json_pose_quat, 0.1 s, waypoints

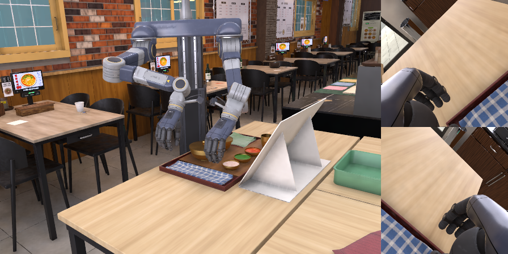R 517 -15 115, -3 2 -100, 91 -42 -4, 34, tips 15 22 125, 21 71 125, 4 72 125, -12 72 122, -28 74 109. L 629 158 114, -3 2 -100, -75 66 3, 35, tips 15 -22 125, 21 -72 125, 4 -71 125, -13 -72 122, -28 -74 109. Base. Camera 1720 194 547, -95 -11 -28, -10 99 -4
{"right": {"position": [0.517, -0.015, 0.115], "rotation": [0.017, -0.843, -0.537, 0.008], "gripper": 0.034, "thumb": [0.015, 0.022, 0.125], "index": [0.021, 0.071, 0.125], "middle": [0.004, 0.072, 0.125], "ring": [-0.012, 0.072, 0.122], "little": [-0.028, 0.074, 0.109]}, "left": {"position": [0.629, 0.158, 0.114], "rotation": [0.009, 0.415, -0.910, -0.013], "gripper": 0.035, "thumb": [0.015, -0.022, 0.125], "index": [0.021, -0.072, 0.125], "middle": [0.004, -0.071, 0.125], "ring": [-0.013, -0.072, 0.122], "little": [-0.028, -0.074, 0.109]}, "base": [0.000, 0.000, 0.000]}

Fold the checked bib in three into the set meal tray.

{"right": {"position": [0.518, -0.017, 0.121], "rotation": [0.021, -0.843, -0.537, 0.008], "gripper": 0.039, "thumb": [0.015, 0.018, 0.125], "index": [0.021, 0.075, 0.125], "middle": [0.004, 0.076, 0.125], "ring": [-0.012, 0.076, 0.122], "little": [-0.028, 0.078, 0.109]}, "left": {"position": [0.629, 0.158, 0.120], "rotation": [0.010, 0.415, -0.910, -0.020], "gripper": 0.039, "thumb": [0.015, -0.018, 0.125], "index": [0.021, -0.076, 0.125], "middle": [0.004, -0.075, 0.125], "ring": [-0.013, -0.076, 0.122], "little": [-0.028, -0.078, 0.109]}, "base": [0.000, 0.000, 0.001]}
